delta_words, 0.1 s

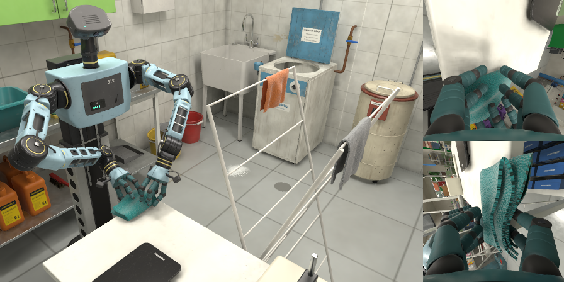R -282 811 1030, 65 49 -58, -37 87 33, 41, tips 18 -29 131, 19 28 131, -19 28 131, -19 -29 132. L -219 797 996, -35 76 -54, -41 -64 -64, 20, tips 19 18 131, 19 -18 131, -19 -18 131, -19 18 131. Camera 1701, 1 48 88, 100 -2 0

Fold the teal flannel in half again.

R left 2 down 4 away 1 tipnear 2 tipright 2 close 1t500500500i500500500m500500500r500500500 L right 0t500499500i500500500m500500500r500500500
